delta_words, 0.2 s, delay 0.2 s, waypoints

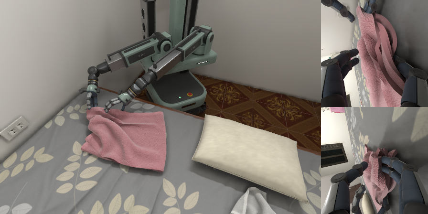R -411 710 656, 6 44 -90, -3 90 44, 29, tips 0 -24 145, 12 22 146, -12 23 146. L -283 717 631, -71 46 -53, 37 89 27, 71, tips 0 45 146, 12 -43 147, -12 -43 147. Camera 775, 1 73 69, 100 -1 0

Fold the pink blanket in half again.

R left 3 up 2 away 16 tipaway 0 open 8t500496500i500505500m500504500 L up 1 tipleft 1 open 1t500500500i500500500m500500500
